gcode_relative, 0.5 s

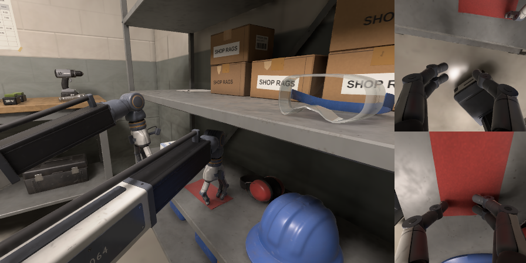R 703 -341 568, 2 -1 -100, 77 -63 2, 45, tips 0 -31 145, 12 30 146, -12 30 146. L 656 -91 701, 5 -13 -99, -63 -78 7, 45, tips 0 31 145, 12 -30 146, -12 -30 146. Camera 40 -444 1018, 94 24 -26, 24 -97 -1

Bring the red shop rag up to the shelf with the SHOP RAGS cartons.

T1 G91 G1 X-22.8 Y-52.8 Z-0.1 A0.0 B0.2 C24.4 S45.6
T2 G91 G1 X-2.9 Y-106.5 Z-49.4 A-2.0 B-7.4 C-25.6 S44.9
